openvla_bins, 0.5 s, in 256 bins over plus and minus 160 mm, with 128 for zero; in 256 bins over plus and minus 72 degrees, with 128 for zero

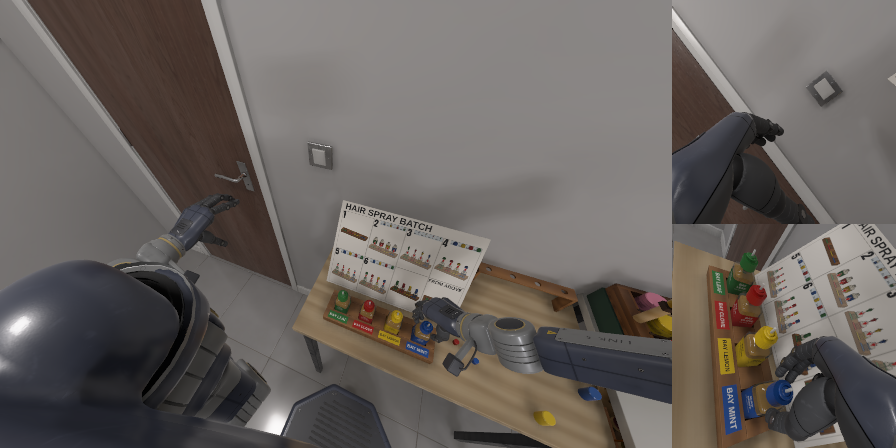R 243 276 599, 1 67 74, -48 -64 59, 38, tips 15 20 124, 24 73 126, 6 74 126, -10 41 63, -22 39 59. L -286 -4 598, 27 -1 96, -27 96 9, 96, tips 15 12 123, 21 -106 124, 4 -106 125, -13 -107 122, -28 -104 102. Base. Camera 734, 0 -67 -74

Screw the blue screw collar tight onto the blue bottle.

127 128 128 128 59 53 103 128 128 128 128 128 128 128 128 128 128 128 130 128 128 128 128 128 129 128 128 128 255 128 128 128 128 128 128 128 128 128 128 128 128 128 128 128 128 128 128
